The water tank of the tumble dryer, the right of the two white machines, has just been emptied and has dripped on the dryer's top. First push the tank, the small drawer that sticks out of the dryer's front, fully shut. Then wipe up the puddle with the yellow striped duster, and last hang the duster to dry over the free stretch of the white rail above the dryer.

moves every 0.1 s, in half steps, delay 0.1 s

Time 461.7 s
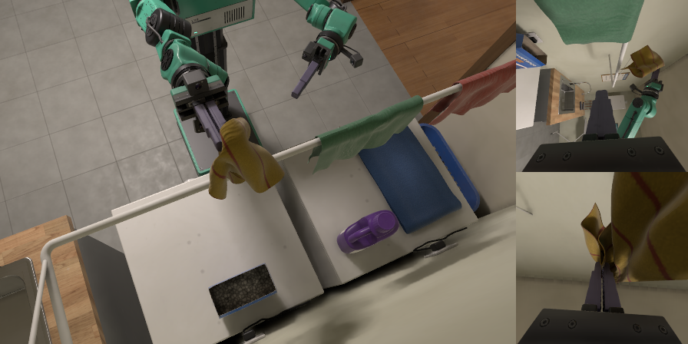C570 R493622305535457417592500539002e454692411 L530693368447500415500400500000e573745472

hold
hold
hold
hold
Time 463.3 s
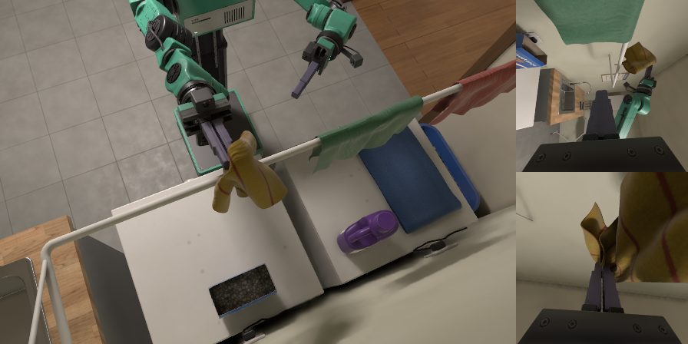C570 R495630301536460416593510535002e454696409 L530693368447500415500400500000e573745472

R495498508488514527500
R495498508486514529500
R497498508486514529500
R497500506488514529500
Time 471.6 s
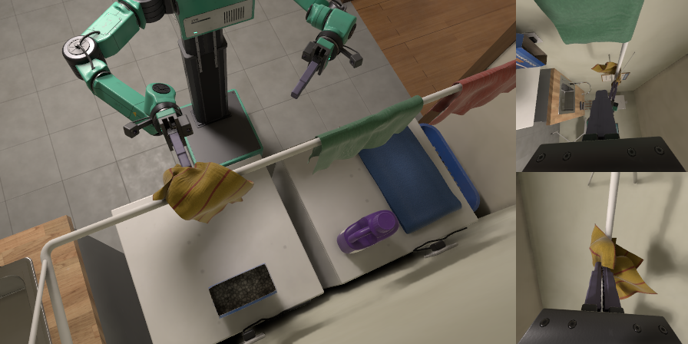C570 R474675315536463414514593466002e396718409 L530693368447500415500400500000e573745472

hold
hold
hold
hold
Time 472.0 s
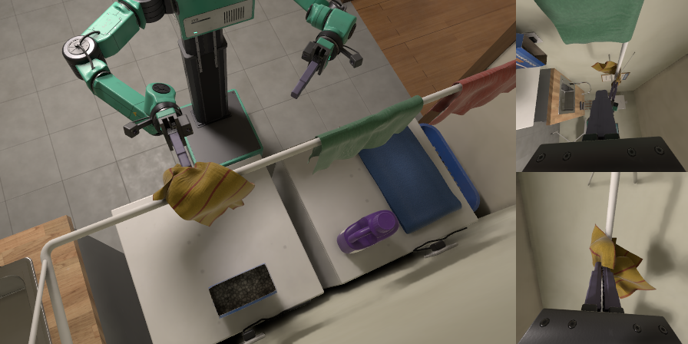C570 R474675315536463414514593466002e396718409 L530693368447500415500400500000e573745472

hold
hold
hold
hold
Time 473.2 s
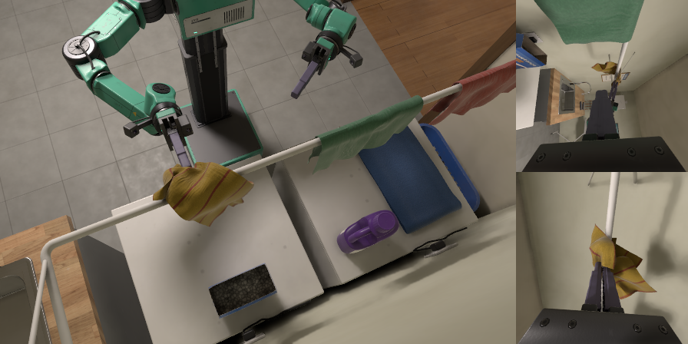C570 R474675315536463414514593466002e396718409 L530693368447500415500400500000e573745472

hold
hold
hold
hold
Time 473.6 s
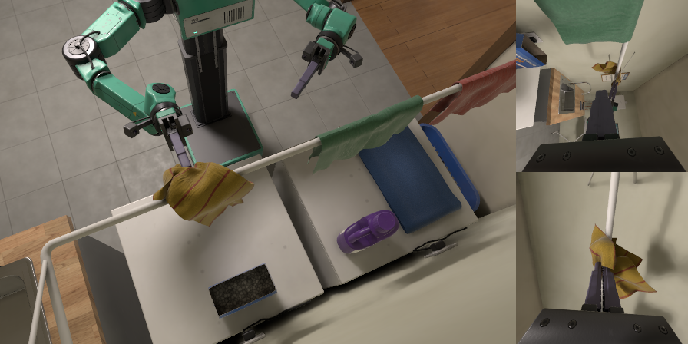C570 R474675315536463414514593466002e396718409 L530693368447500415500400500000e573745472

hold
hold
hold
R498506502494500497500
R500514502490500495500
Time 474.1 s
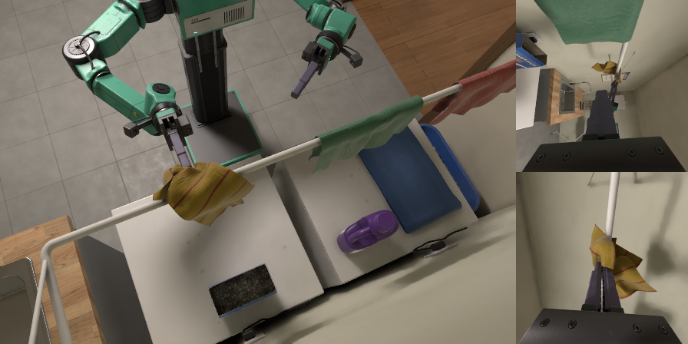C570 R473676315536462415515592465002e397718409 L530693368447500415500400500000e573745472

R502518500490500497500e506510496
R502518500490500497500
R500516502490500497500
R500516504490500497500
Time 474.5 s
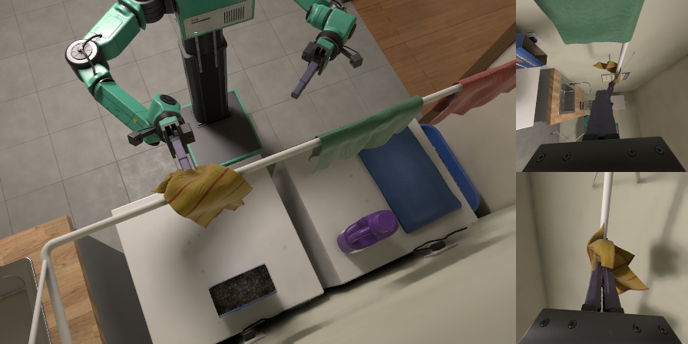C570 R474680314534454418517589458002e398721408 L530693368447500415500400500000e573745472

R500516504490500495500
R500518502490500495500
R502516502490500497500
R502516500490500497500
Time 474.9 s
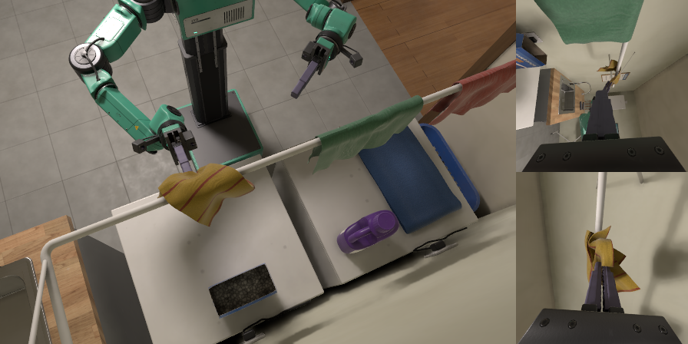C570 R474684314533447422520585451002e399724407 L530693368447500415500400500000e573745472

R500518502490500497500
R500516502492500497500
R500508504494500497500
hold
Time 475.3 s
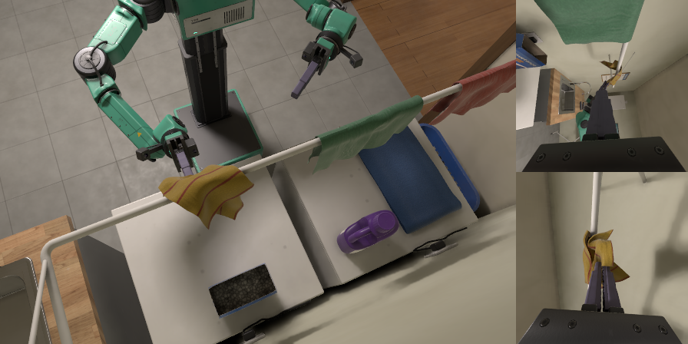C570 R474688313531441425523581446002e401725406 L530693368447500415500400500000e573745472

R500498504500500500500
hold
hold
hold
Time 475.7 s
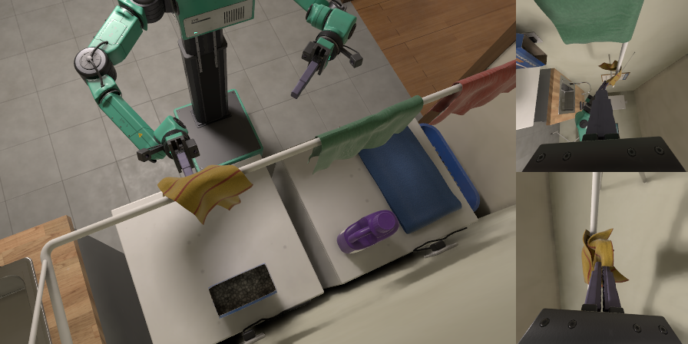C570 R474688313531442425523581446002e401725406 L530693368447500415500400500000e573745472

hold
hold
hold
hold
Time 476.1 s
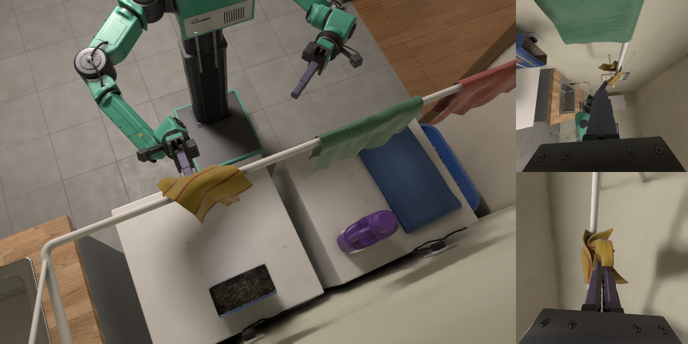C570 R474688313531442425523581446002e401725406 L530693368447500415500400500000e573745472

hold
hold
hold
hold
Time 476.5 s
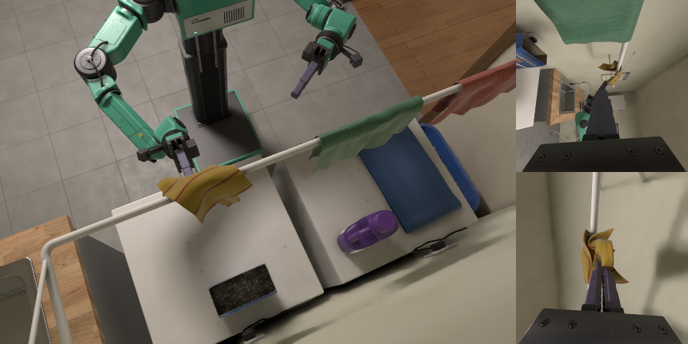C570 R474688313531442425523581446002e401725406 L530693368447500415500400500000e573745472

hold
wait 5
R498496504
R499486506504500502500
R499474508508500503500
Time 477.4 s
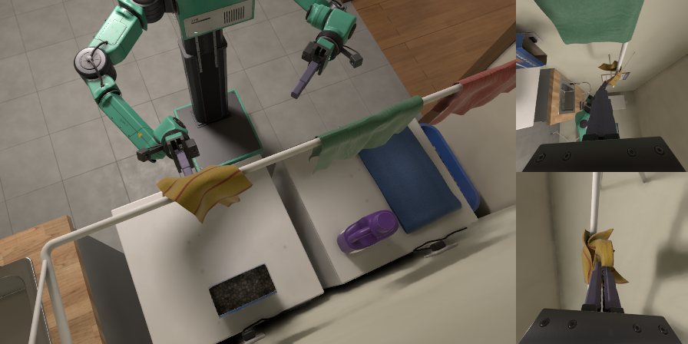C570 R474687313532443424522582447002e401725407 L530693368447500415500400500000e573745472

R499470508510500505500
R499470508510500505500
R499470508508500503500
R500470506508500503500
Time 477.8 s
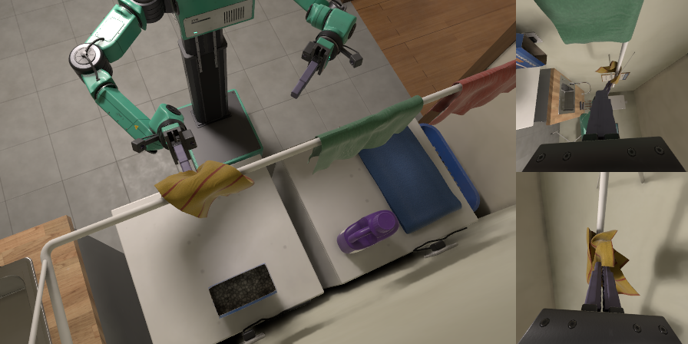C570 R474681314533450420519587454002e398723408 L530693368447500415500400500000e573745472

R500470504510500505500
R500472506510500505500
R498474504508500503500
R498476504508500503500
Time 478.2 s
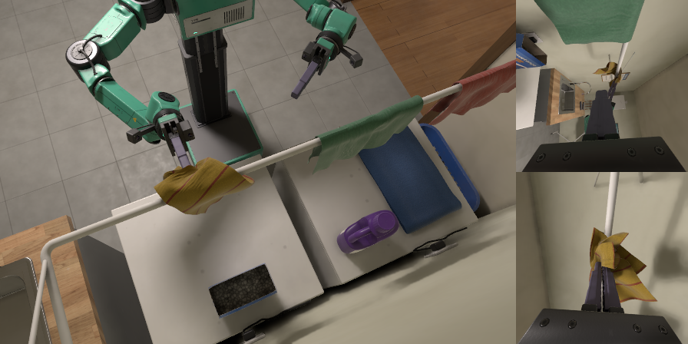C570 R474675314535457417517590460002e398720408 L530693368447500415500400500000e573745472

R500476502508500503500
R500476502508500503500
R502476502508500503500
R502478502508500503500
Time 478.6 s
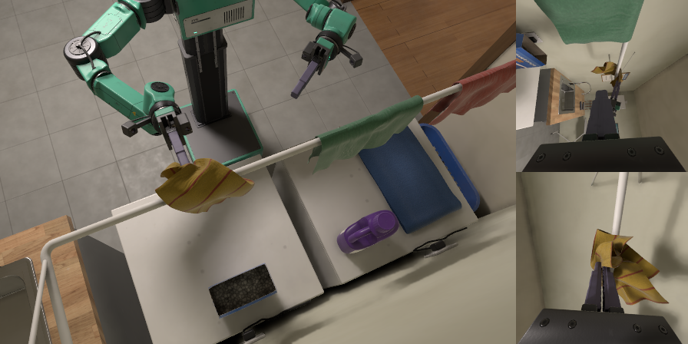C570 R474670314536463414514593466002e398716408 L530693368447500415500400500000e573745472

R502486502
R500494504
hold
hold
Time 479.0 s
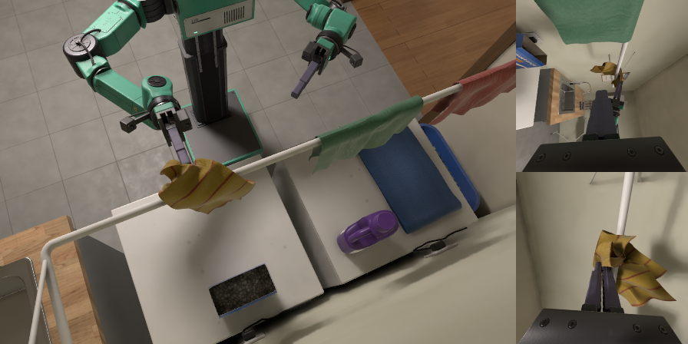C570 R474669314537466413513594468002e398715408 L530693368447500415500400500000e573745472

hold
hold
hold
hold
hold
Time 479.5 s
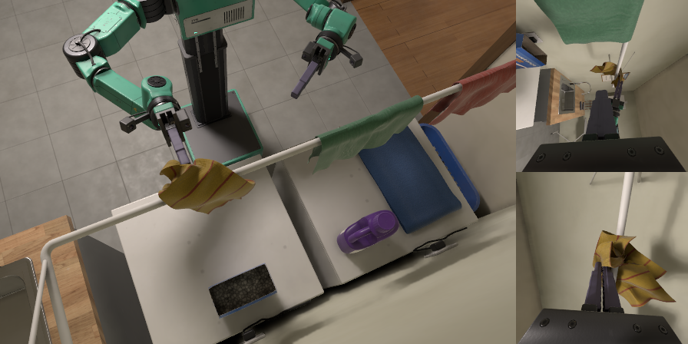C570 R474669314537466413514594468002e398715408 L530693368447500415500400500000e573745472

R498508504496500498500
R498518504492500497500
R498520504490500497500
R500520502488500497500
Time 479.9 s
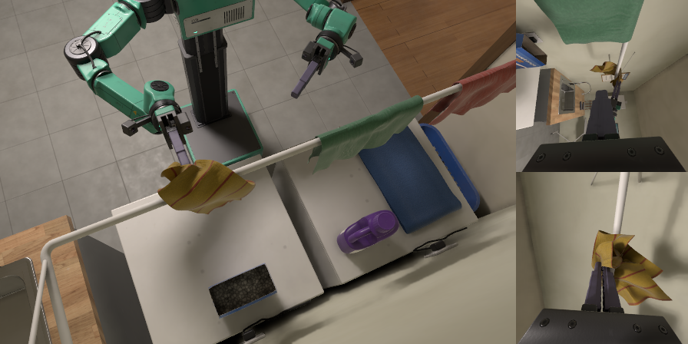C570 R474672314536461415515592464002e398718408 L530693368447500415500400500000e573745472

R500520502488500495500
R502520502490500495500
R502518502490500497500e508508495
R502518500490500497500
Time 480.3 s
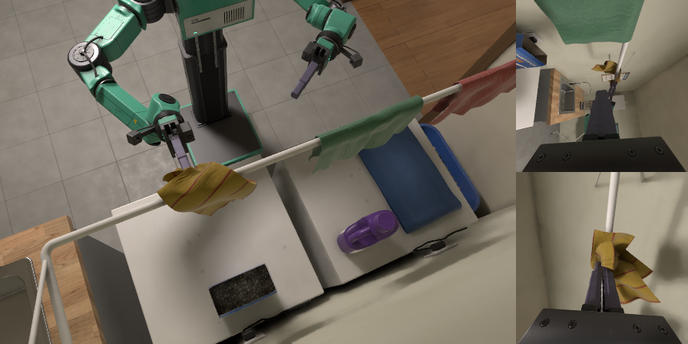C570 R474677313534453419518588456002e399722407 L530693368447500415500400500000e573745472

R504518500492500497500
R502518498492500497500
R502518498492500497500
R502518500492500497500
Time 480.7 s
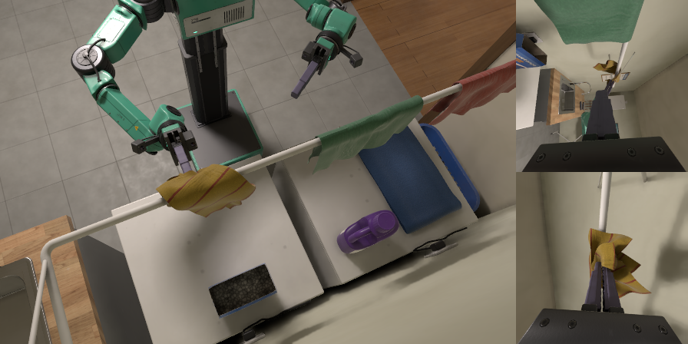C570 R474682312533447422520585451002e401724406 L530693368447500415500400500000e573745472

R502508502
hold
R500498504498500500500
hold
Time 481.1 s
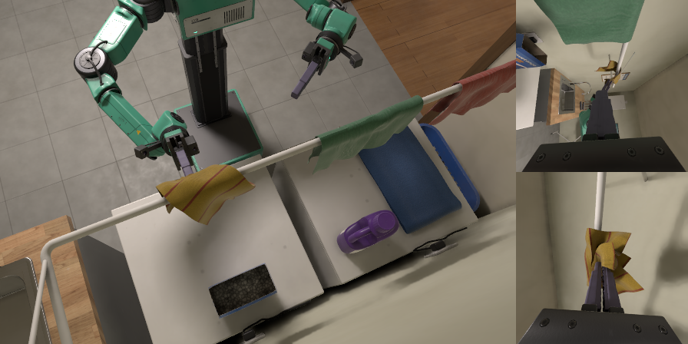C570 R475683312532444423521583449002e402725406 L530693368447500415500400500000e573745472

hold
hold
hold
hold
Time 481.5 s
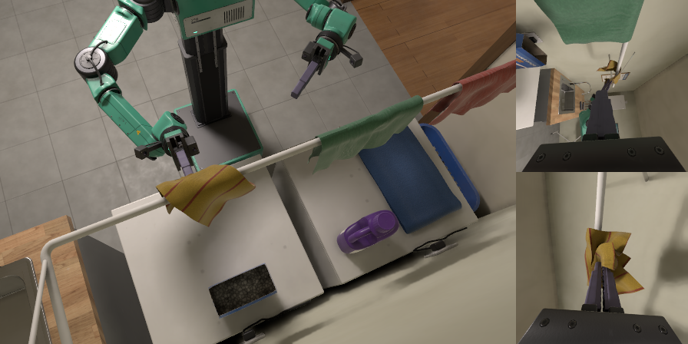C570 R475683312532444423521583449002e402725406 L530693368447500415500400500000e573745472

hold
hold
hold
hold
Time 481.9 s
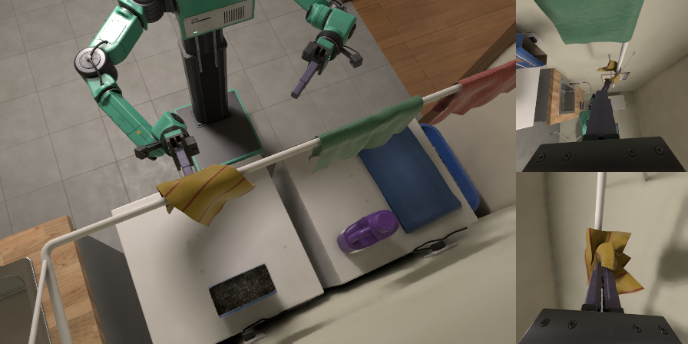C570 R475683312532444424521583449002e402725406 L530693368447500415500400500000e573745472

R498498504
hold
hold
hold
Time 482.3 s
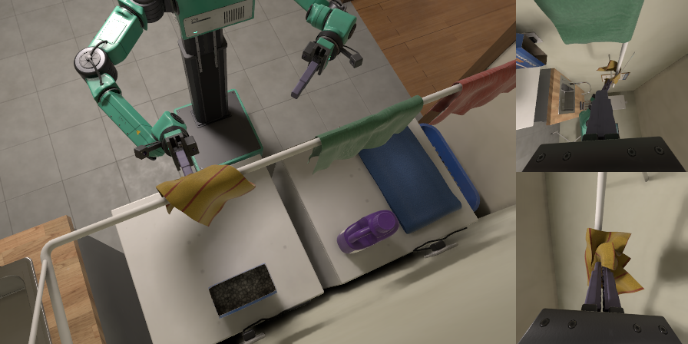C570 R475683312532444424521583449002e402725406 L530693368447500415500400500000e573745472

hold
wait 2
R502494502498500498500
R502490500
R502490498496500498500
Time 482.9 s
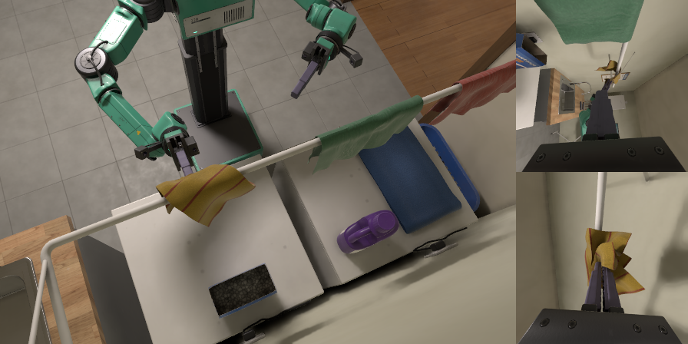C570 R475682311532443424522582448002e403725406 L530693368447500415500400500000e573745472

R502490500496500498500
hold
R500496504498500500500
hold
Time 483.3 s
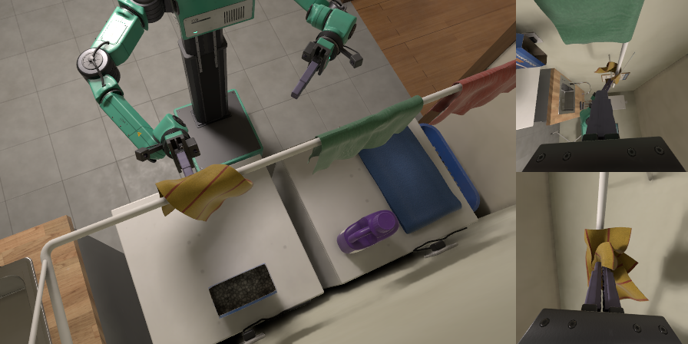C570 R475681311532442425522581446002e404724405 L530693368447500415500400500000e573745472

hold
hold
hold
hold
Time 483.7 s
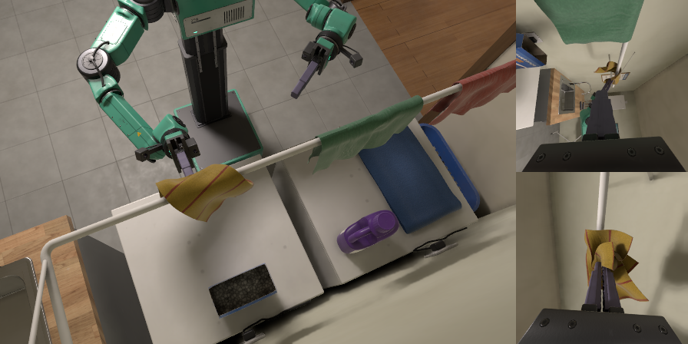C570 R475681311532442425522581446002e404724405 L530693368447500415500400500000e573745472

hold
hold
hold
hold
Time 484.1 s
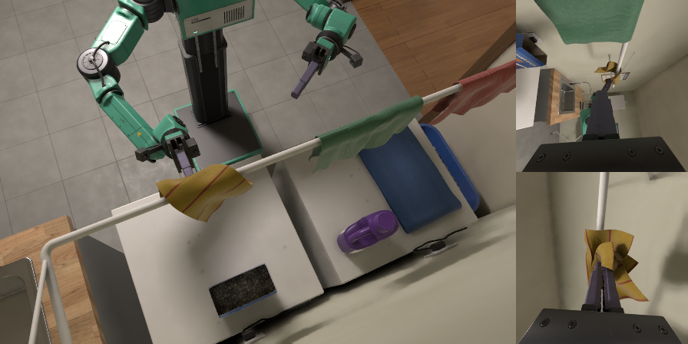C570 R475681311532442425522581446002e404724405 L530693368447500415500400500000e573745472

hold
hold
hold
R500500502500500500510
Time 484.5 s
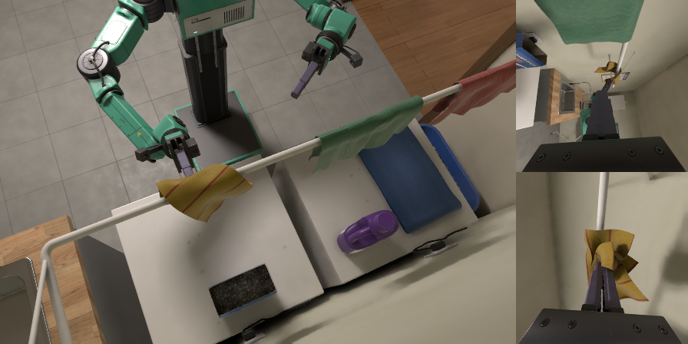C570 R475681311532442425522581446002e404724405 L530693368447500415500400500000e573745472

R500502500500500500513
R502502500
R502502500500500500507
R502504500
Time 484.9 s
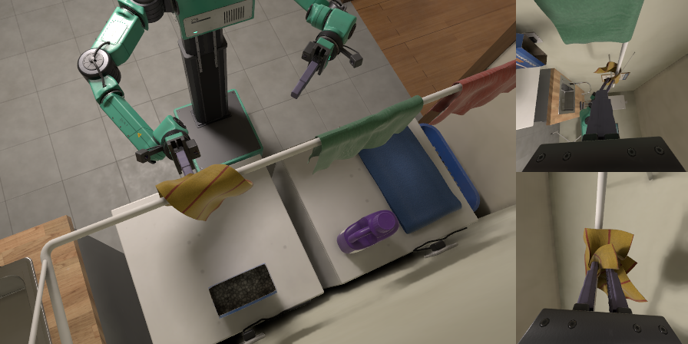C570 R476682310532442425523581446022e404725405 L530693368447500415500400500000e573745472

R502504500500500500508
R500504500
R500504502500500500506
R502504502
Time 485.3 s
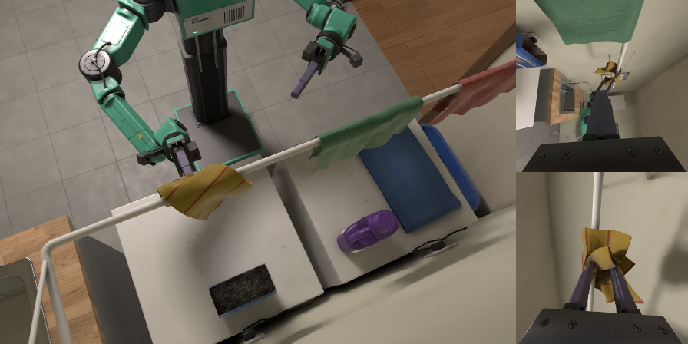C570 R476684309532442425523581446036e405725405 L530693368447500415500400500000e573745472

R502502500
hold
hold
hold
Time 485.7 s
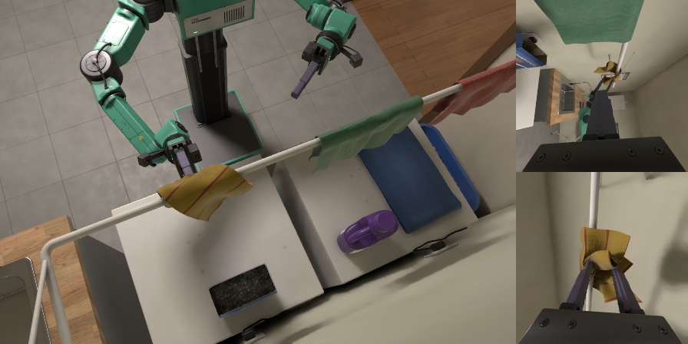C570 R476684309532442425522581446036e405725404 L530693368447500415500400500000e573745472

hold
hold
hold
R499496506
R499494506
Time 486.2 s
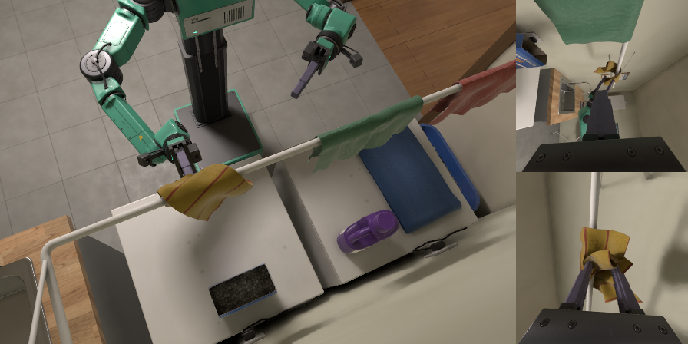C570 R476684309532442425523581446036e405725404 L530693368447500415500400500000e573745472

R499494506
R499492508
hold
hold
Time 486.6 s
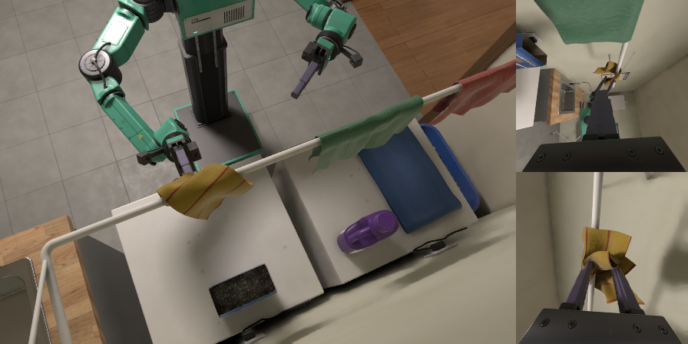C570 R476683309532442425522581446036e405725405 L530693368447500415500400500000e573745472

hold
hold
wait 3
R500500504
R500504502
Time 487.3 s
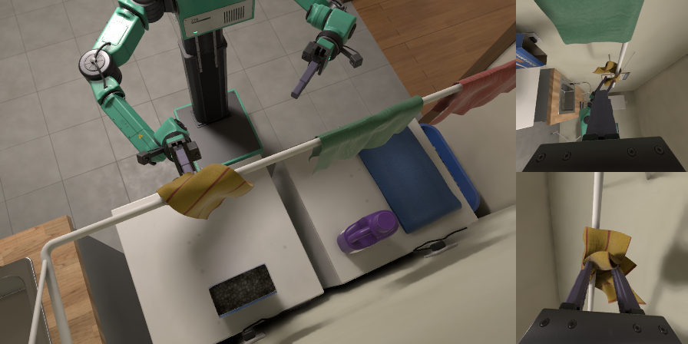C570 R476683309532442425523581446036e405725405 L530693368447500415500400500000e573745472

R500506500
R500506500
R500506502
R500506502
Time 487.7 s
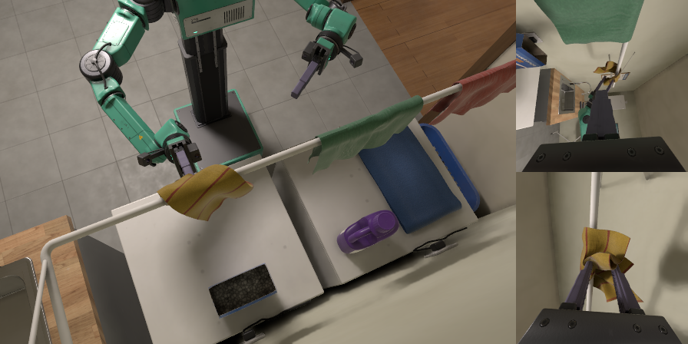C570 R476685309532442425523581446036e405725404 L530693368447500415500400500000e573745472

R500506502
hold
R500500504
hold
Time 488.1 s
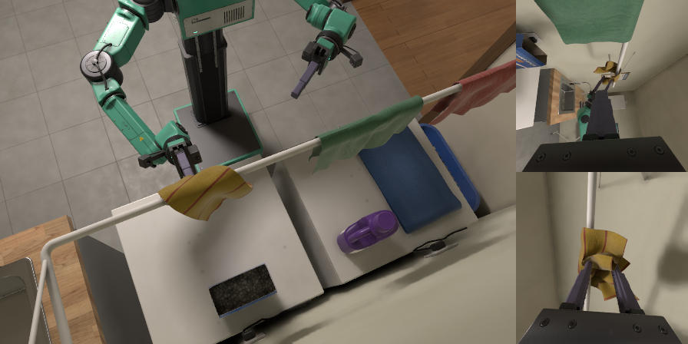C570 R476686309532442425523581446036e405726404 L530693368447500415500400500000e573745472

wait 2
R500496504
R499494506
R499492508
hold
